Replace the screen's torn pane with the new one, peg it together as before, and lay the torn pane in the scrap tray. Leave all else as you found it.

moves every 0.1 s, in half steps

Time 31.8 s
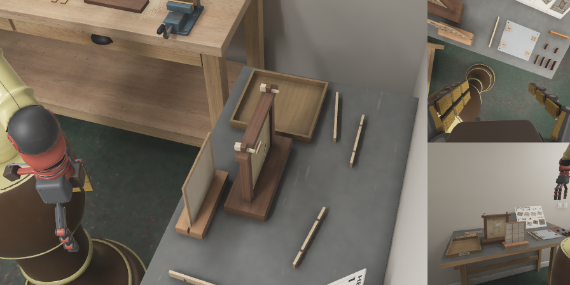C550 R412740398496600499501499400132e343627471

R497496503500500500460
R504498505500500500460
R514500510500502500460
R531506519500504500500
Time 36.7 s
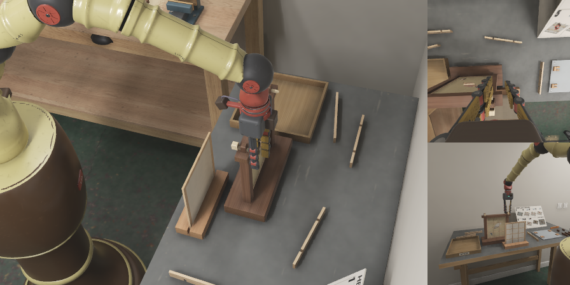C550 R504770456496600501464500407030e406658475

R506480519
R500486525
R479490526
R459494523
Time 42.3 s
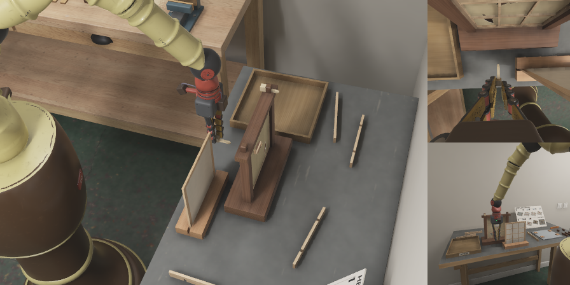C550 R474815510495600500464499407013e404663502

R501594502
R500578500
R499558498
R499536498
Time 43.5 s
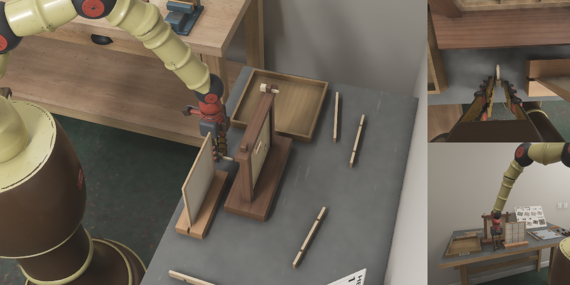C550 R474834511496600501464499407023e414678504

R497496499
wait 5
R499496496
hold
hold
hold
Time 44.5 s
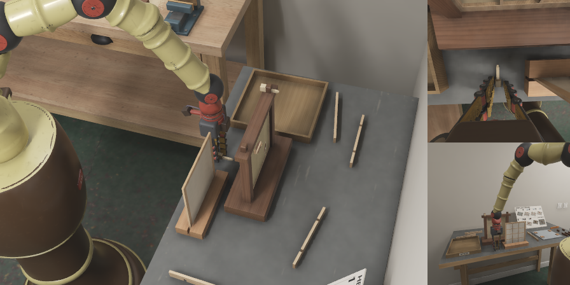C550 R474834510496600501464499407023e414678504

R497484499
R498470501
R501446497
R503426495500500500507
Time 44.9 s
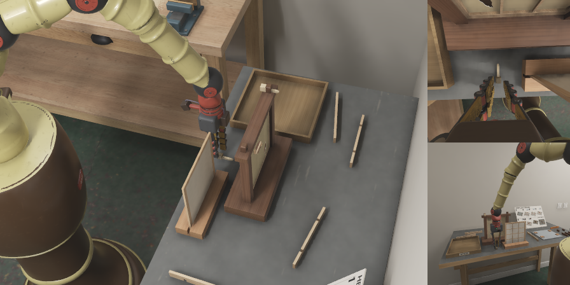C550 R475826510496600501464499407023e411673503

R510404491
R513394489
R521392487
R527394487
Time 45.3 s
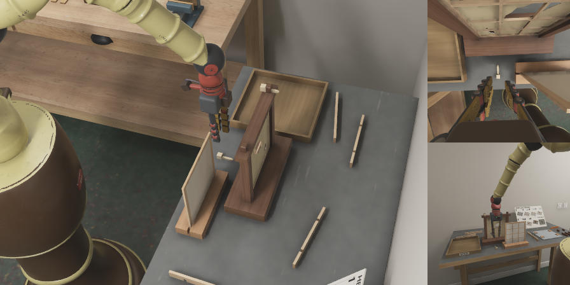C550 R478804508497600501464500407030e403661501

R530396488
R532396490
R535398491
R541402491
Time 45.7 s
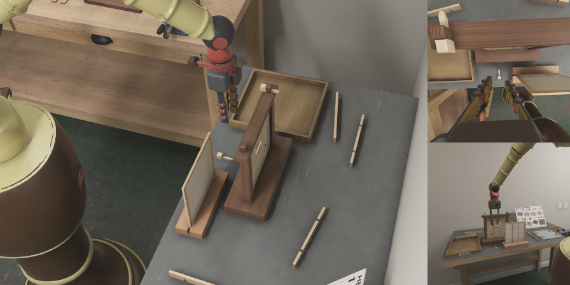C550 R486782507496600501464499407030e397653499

R547406489
R557408488
R567418487
R578430488
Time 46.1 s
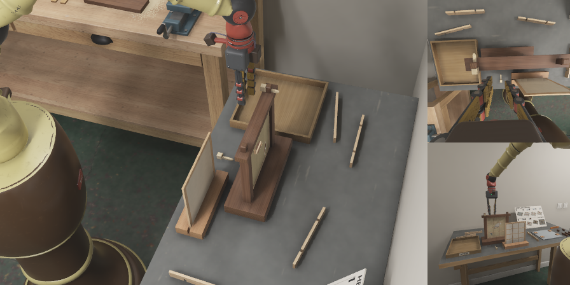C550 R498766505496600501464499407030e399652497

R587450489
R587468491
R578492496
R565506500
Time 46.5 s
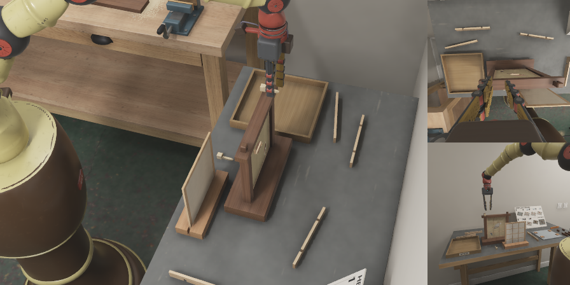C550 R518759504495600501464499407030e411663497

R546510500
R531506499
R516502499
R506502500
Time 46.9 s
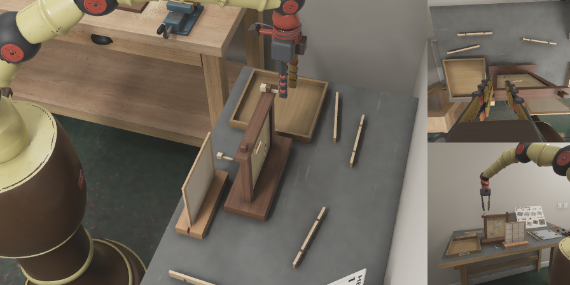C550 R525761504495600501464499407030e418671498

R502502499
hold
hold
hold
hold
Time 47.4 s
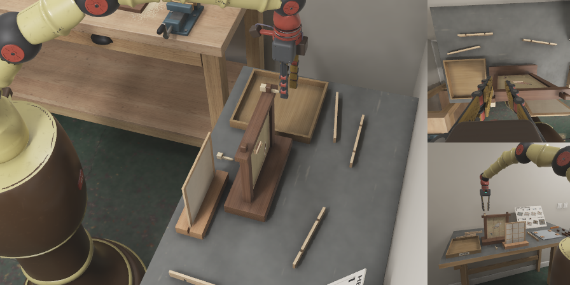C550 R526761504496600501464499407030e419671498

hold
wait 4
R497508497
R497520499
R497536499
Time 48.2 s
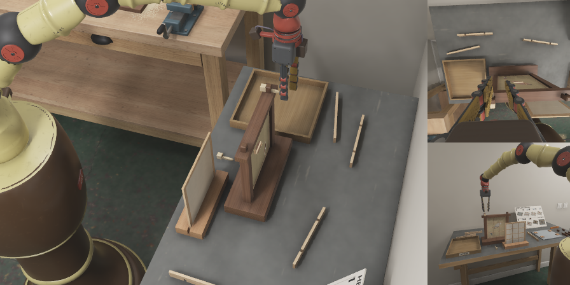C550 R526764504496600501464499407030e419672498

R497542499
R491534499
R484516501
R480500504
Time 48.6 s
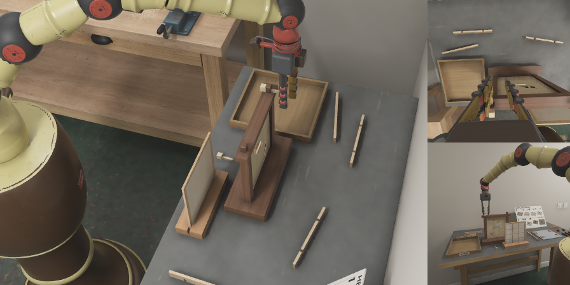C550 R525772505496600501464499407030e419674498

R481494506
R492488507
R505480509
R507478515
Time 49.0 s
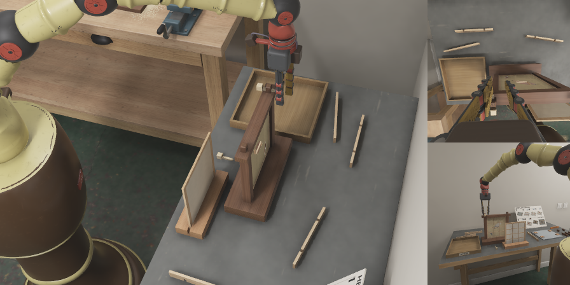C550 R523769507496600501464499407030e418672499

R498482521
R478490522
R458496520
R441498519
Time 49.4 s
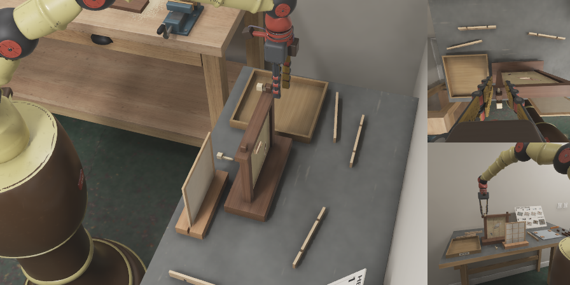C550 R520768512496600500464499407030e415668501

R437498520
R448498516
R464498511
R477500505
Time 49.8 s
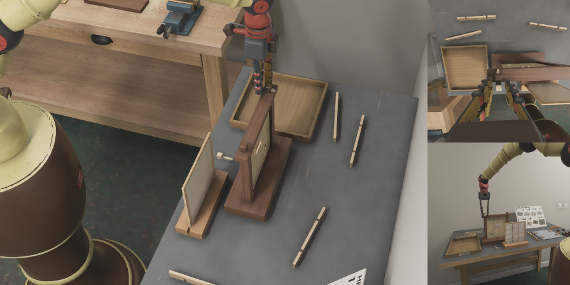C550 R510768516497600501464499407030e408661503

R486500502
R490498501
R492496500
hold
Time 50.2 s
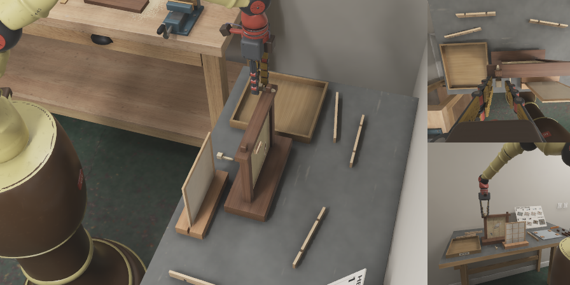C550 R507769517496600501464499407030e407660503

hold
R497496497
hold
hold
R497496497503502501500
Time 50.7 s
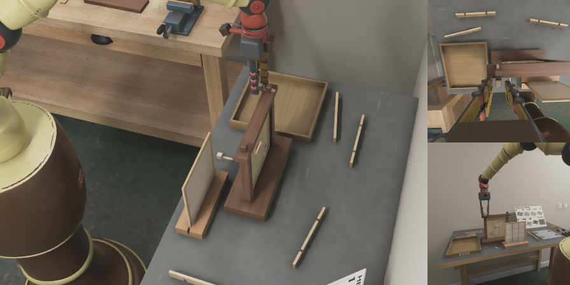C550 R507769517496600501464499407030e407660503

R497496497503502501480
hold
hold
hold
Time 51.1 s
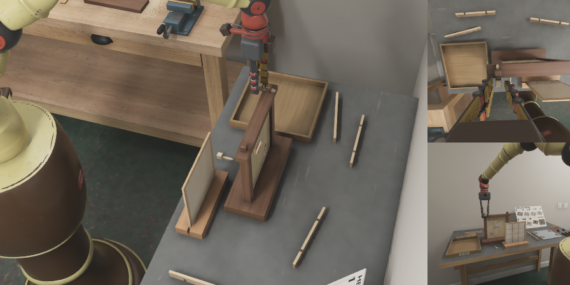C550 R507769517495600502463500407028e407660503

hold
hold
hold
hold
R495496497500500500496
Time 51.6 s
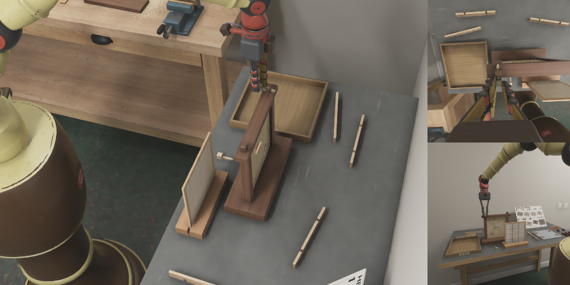C550 R507769517495600502463500407013e407660503

R490496501
R484496503
R478496505
R475496506
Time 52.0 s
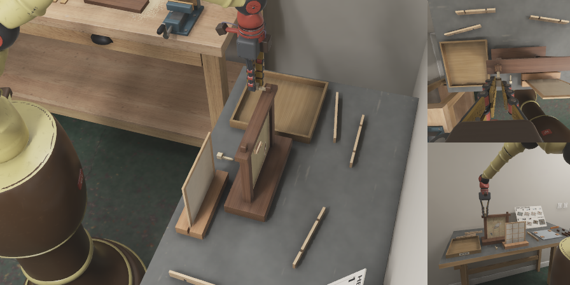C550 R504769518495600502463500407013e405658503

R473496507
R475496506
R477498505
R482496504
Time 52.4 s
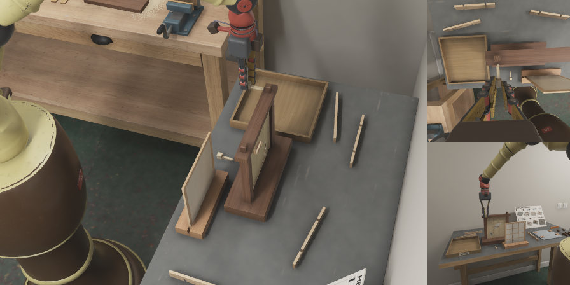C550 R499769520495600502463500407013e402656504

hold
hold
R497498497
hold
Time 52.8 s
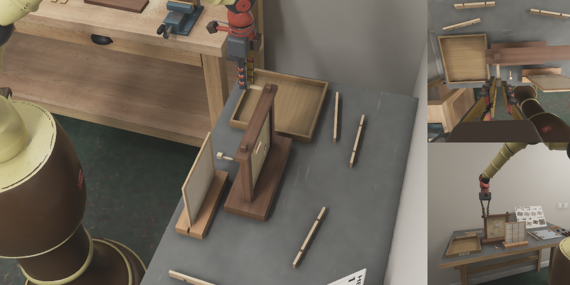C550 R498769520495600502463500407013e401655504

R494498500
R486502502
R477510505
R463526508
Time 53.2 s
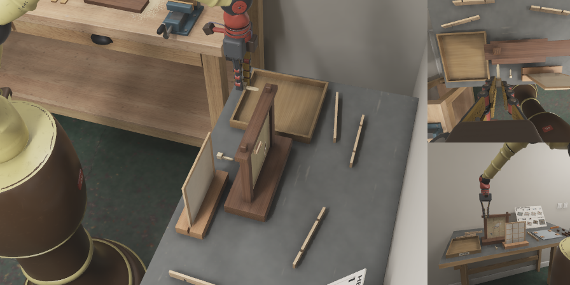C550 R495771521495600502463500407013e400654504

R452544509
R452568509
R460586506
R468598504500500500500
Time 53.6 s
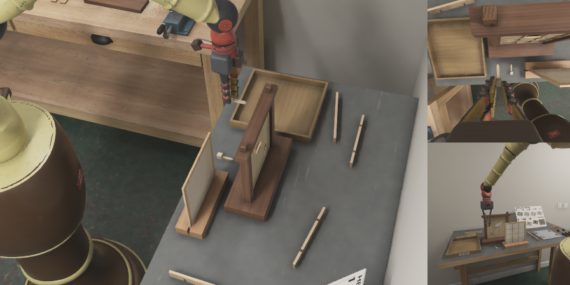C550 R486788523495600501463499407013e400656506

R476600503499500498500
R480598502
R479600500
R483600499
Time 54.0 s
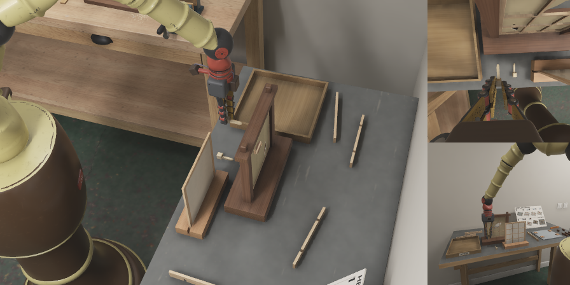C550 R482811524495600501463499407013e406665509

R484598497
R491584497
R495568497
R497546499
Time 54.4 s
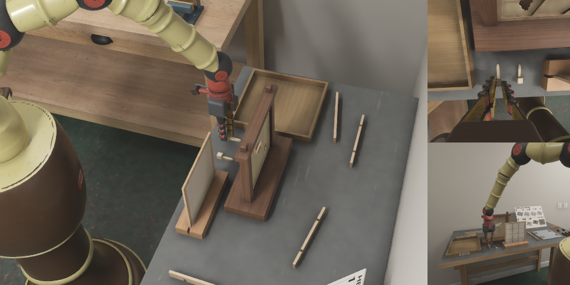C550 R481829524495600501463499407013e413677511

R496532499
R497518499
R499510496499500498514
R499504496499500498510
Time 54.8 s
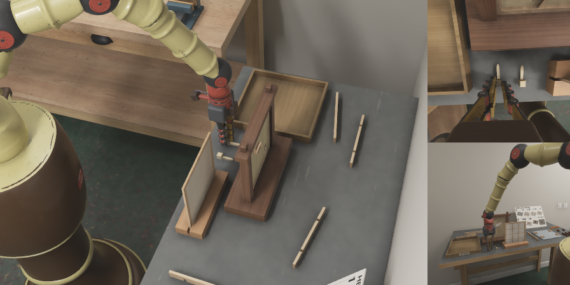C550 R480833524496600501463499407013e415681511

R497502499
hold
hold
hold
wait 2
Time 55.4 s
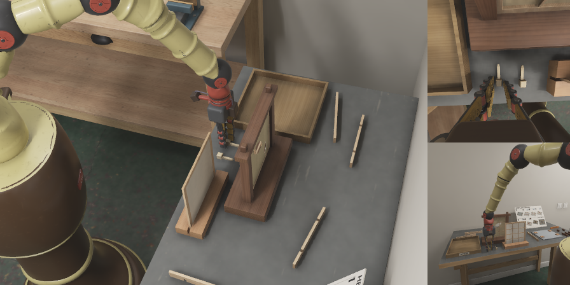C550 R480834524496600501463499407023e415681511

R499484498
R499470498500498500500
R501456496500494500500
R501446489500490500531
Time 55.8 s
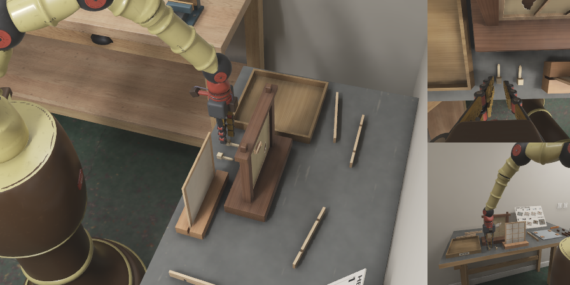C550 R481827524496600500466499406023e413677511

R502430480500480500500
R504416474501470502500
R507408468501464502500
R510408465500462500500
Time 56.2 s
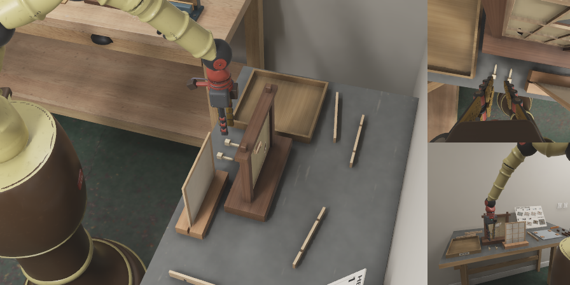C550 R483810519496600500489499401028e407667506

R515408468500462500500
R519408469499462503500
R517406467499462503500
R513406467500462500500
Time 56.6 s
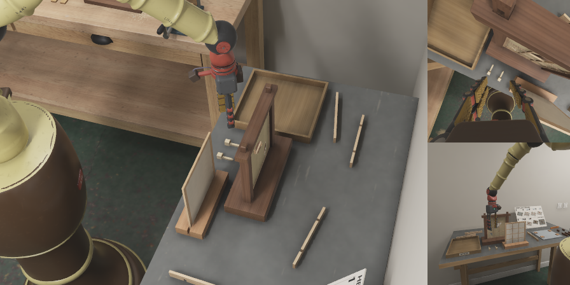C550 R487790513496600499517499402054e401658501

R510408465500462500500
R508410466500462500500
R513414467500462500500
R517420467498464501500
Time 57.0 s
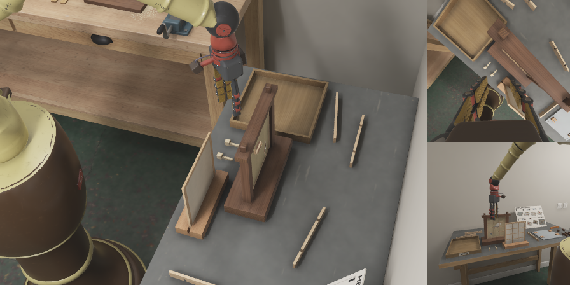C550 R490773508497600498542499409054e395650497

R519436469499464503500
R519454469501462502500
R523472467500462500500
R526484469499464498500
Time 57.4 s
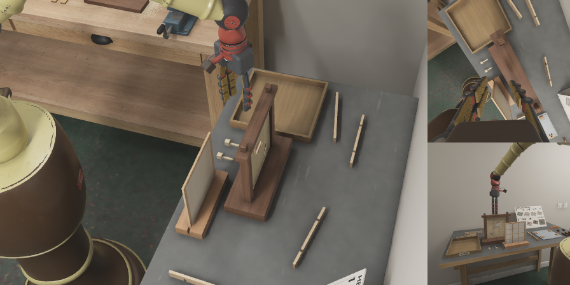C550 R496763502498600497568500427054e395649494

R526492471500464500500
R528498470500462500500
R529500472499462498500
R528502475499464498500
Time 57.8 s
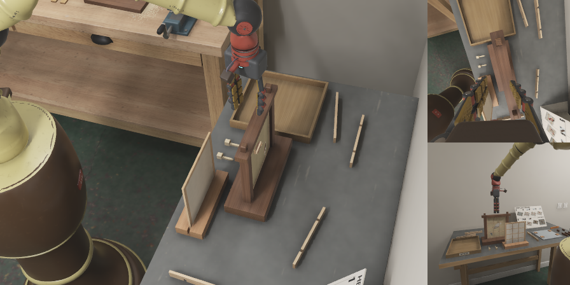C550 R502763498498600497586500449054e400652492

R521500479499472498500
R514500483500480500500
R511496488500486500500
R506496492499492498500
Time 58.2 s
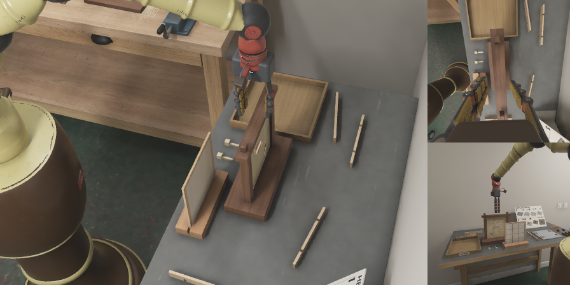C550 R505763496499600496592500462054e403655490

R501498496499496498500
hold
hold
R499496498500500500500
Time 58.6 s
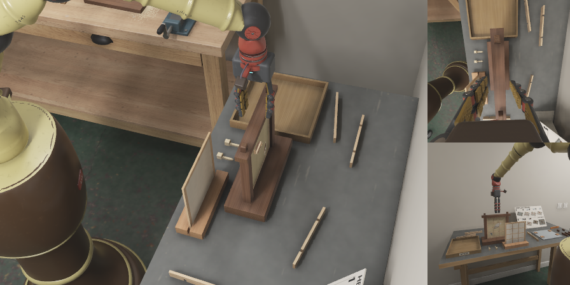C550 R505764495499600496593499464054e403655490

hold
hold
R497506499500500500492
R497516497
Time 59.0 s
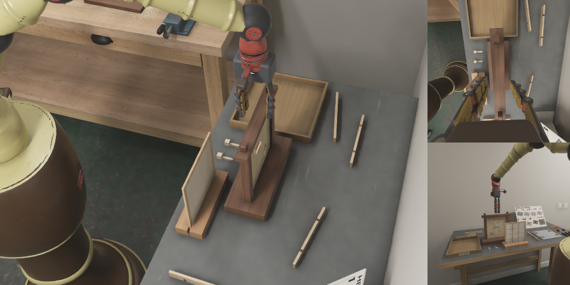C550 R505765495499600496593500464054e404656490

R496528499
R496534501
R496530501
R497520499
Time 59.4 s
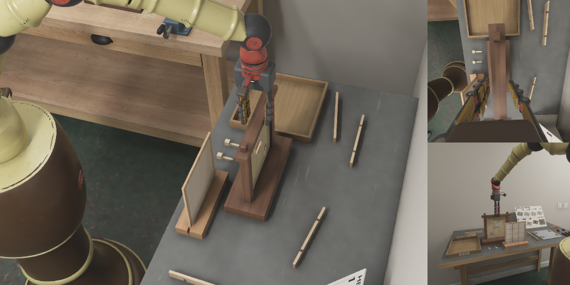C550 R505771496499600496593500464046e406658490

R497510497
R497504497
hold
R499498498500500500481
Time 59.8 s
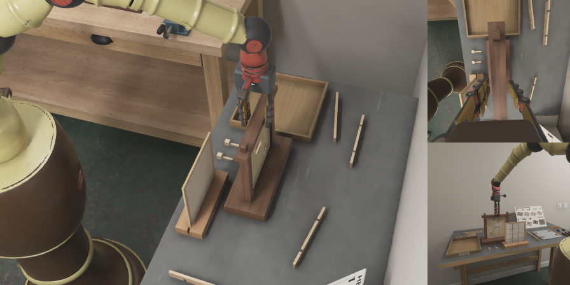C550 R505773496499600496593500464046e406659490

R497498499
R497500499
hold
hold
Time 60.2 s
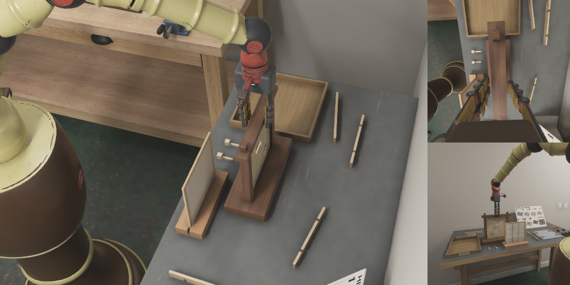C550 R506774496499600496593500464042e407659490

hold
hold
hold
hold
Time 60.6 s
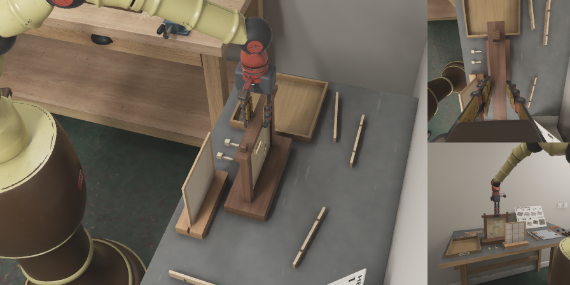C550 R506774496499600496593500464033e407659490

hold
R496496499500500500490
hold
hold
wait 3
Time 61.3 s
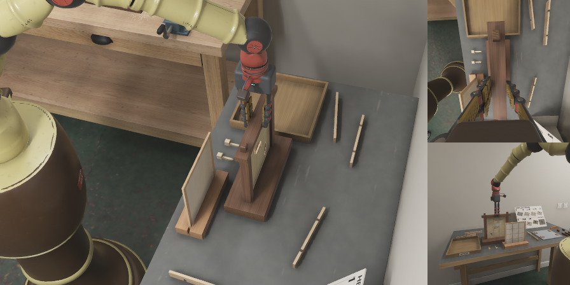C550 R506774496499600496593500464033e406659490

hold
R497484499
R497470499
R499452498
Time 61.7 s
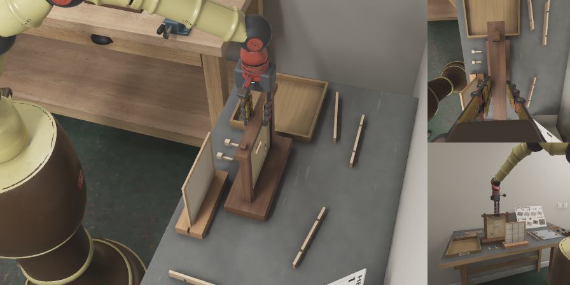C550 R506771496499600496593500464033e406658490

R499444496
R506446492
R515458489
R530476482500500500500
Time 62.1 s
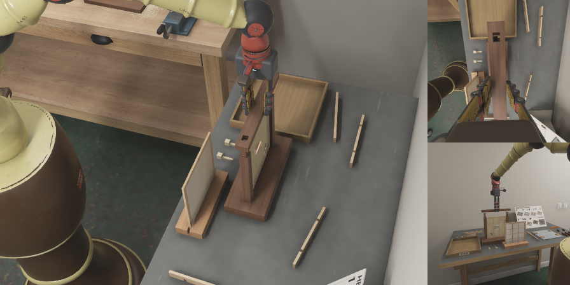C550 R507761495499600496593499464033e404656490

R543494476
R546516473
R542540472
R537564472
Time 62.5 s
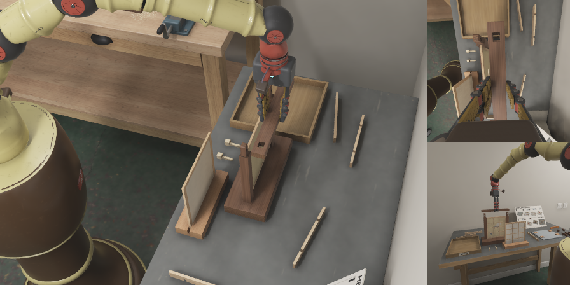C550 R517765490498600496593500464033e413665488

R533580473
R530596476
R529602478
R522604483
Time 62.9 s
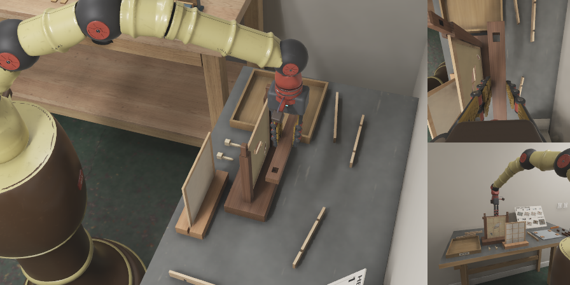C550 R525785484498600496593500464033e423680485

R517602486
R517600488
R521598487
R521600487
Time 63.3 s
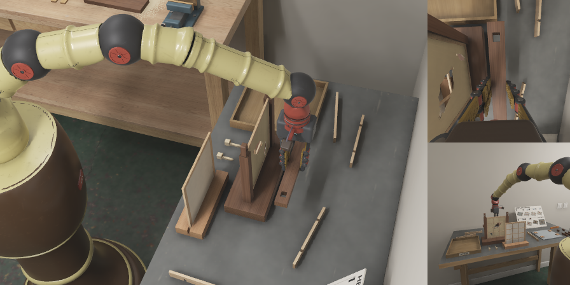C550 R529805482498600496593500464033e430696483

R519600486
R515588487
R512572490
R505548494
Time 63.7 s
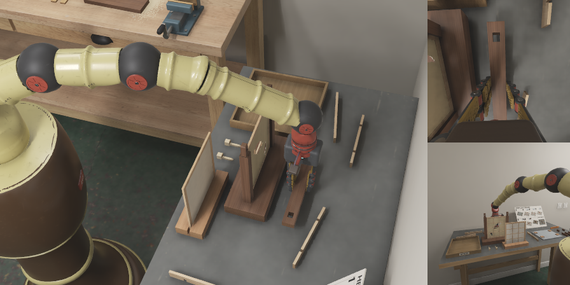C550 R534828479498600496593500464033e435714482

R499528496
R497514497
R496510499499500498514
R498504501500500500511
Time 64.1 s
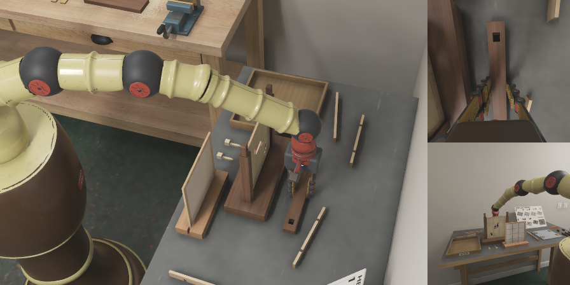C550 R534834478499600496593499464033e436718481

R499500503
R498498501
hold
hold
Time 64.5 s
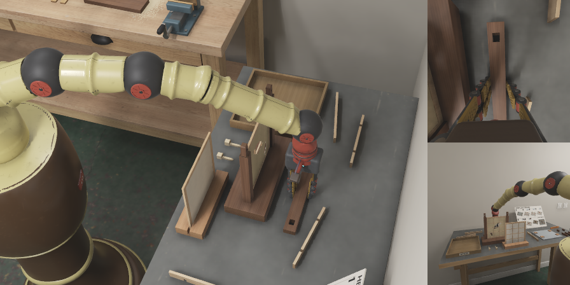C550 R535834479499600496593500464040e436719482

hold
hold
hold
R496484499
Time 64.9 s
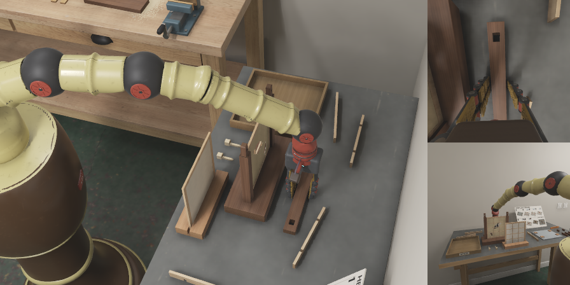C550 R535834479499600496593500464044e436719482

R496470501
R493444504
R488422508499500498486
R482402510
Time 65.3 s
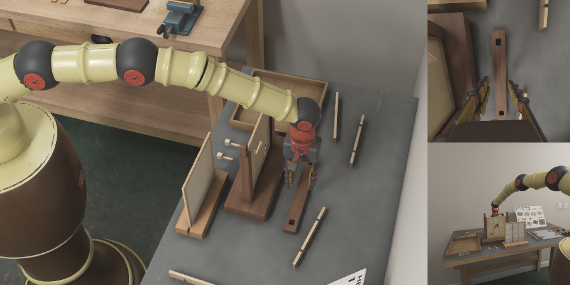C550 R534824480500600495593499464044e434709482

R474396510
R474392512501500502500
R478392515
R476394516
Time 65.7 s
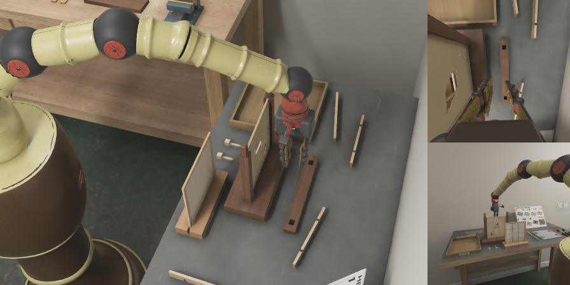C550 R529798483500600495593498464030e428690484

R470396518
R467396521
R464398524
R452408528
